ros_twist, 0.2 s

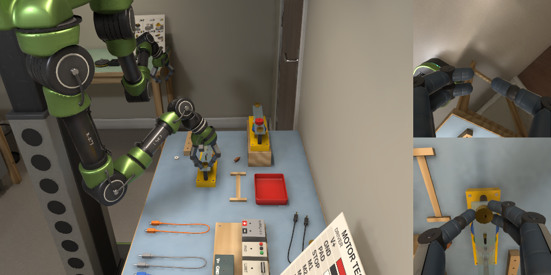R 376 66 99, 0 0 -100, -100 -5 0, 18, tips 0 -17 145, 12 16 147, -12 19 147. L 100 759 142, 0 0 -100, 85 53 0, 22, tips 0 20 130, 12 -19 130, -12 -19 131. Base. Camera 499 -1005 851, -9 85 -51, 100 7 -5

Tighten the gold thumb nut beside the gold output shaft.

right_twist: {linear: {x: 0.000, y: -0.002, z: 0.001}, angular: {x: -0.03, y: -0.02, z: -0.66}}
right_gripper: {position: 0.003}
right_thumb: {thumb_x: 0.000, thumb_y: -0.001, thumb_z: -0.005}
right_index: {index_x: 0.000, index_y: 0.000, index_z: 0.000}
right_middle: {middle_x: 0.000, middle_y: 0.000, middle_z: 0.000}
left_twist: {linear: {x: 0.000, y: 0.000, z: 0.000}, angular: {x: 0.00, y: 0.00, z: 0.00}}
left_gripper: {position: 0.022}
left_thumb: {thumb_x: 0.000, thumb_y: 0.000, thumb_z: 0.000}
left_index: {index_x: 0.000, index_y: 0.000, index_z: 0.000}
left_middle: {middle_x: 0.000, middle_y: 0.000, middle_z: 0.000}
cmd_vel: {linear: {x: 0.000, y: 0.000}, angular: {z: 0.00}}
